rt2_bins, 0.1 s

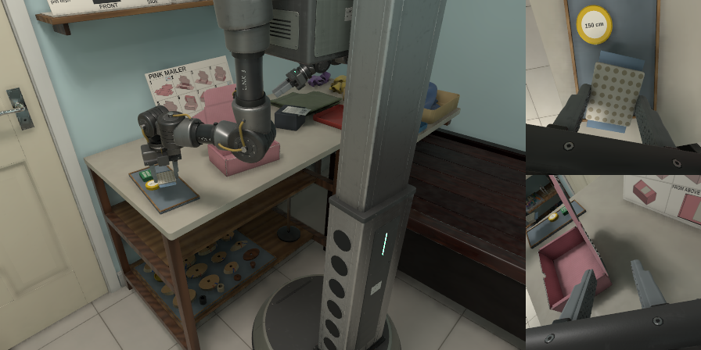R 540 -206 207, 35 77 -53, 88 -46 -9, 44. L 408 358 87, 17 -5 -98, -29 -96 0, 55. Base. Camera -575 685 676, 69 -50 -52, -60 -80 -3

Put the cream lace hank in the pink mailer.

0 128 128 128 128 128 128 153 133 109 134 128 128 132 146 128 128 128
